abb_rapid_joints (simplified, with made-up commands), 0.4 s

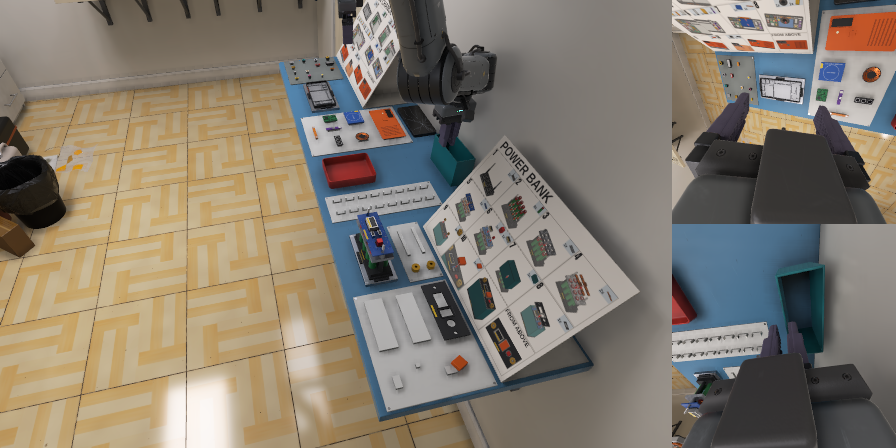R joints 14 7 -32 66 -41 -70 -9, 410 -88 937, -1 0 -100, 98 -22 -1, 14. L joints -24 29 -12 125 5 -90 -7, 325 329 1114, 20 30 -93, -41 -84 -36, 94. Torso joints 757. Base. Camera -316 -783 1622, 32 60 -73, 88 -48 0
T_ROB_R: MoveAbsJ [13.6,6.7,-31.8,65.9,-40.7,-69.7,-8.7], v10, fine, tool0;
T_ROB_R: g_MoveTo 13.9;
T_ROB_L: MoveAbsJ [-23.8,29.0,-11.7,125.0,5.3,-90.0,-7.4], v10, fine, tool0;
T_ROB_L: g_MoveTo 94.0;
Set_torso [757.1];
Set_base [0.0,0.0,0.0];

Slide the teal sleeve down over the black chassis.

T_ROB_R: MoveAbsJ [14.0,6.6,-32.0,65.3,-40.6,-69.3,-9.1], v10, fine, tool0;
T_ROB_L: MoveAbsJ [-23.8,28.9,-11.6,125.0,5.3,-90.0,-7.5], v10, fine, tool0;
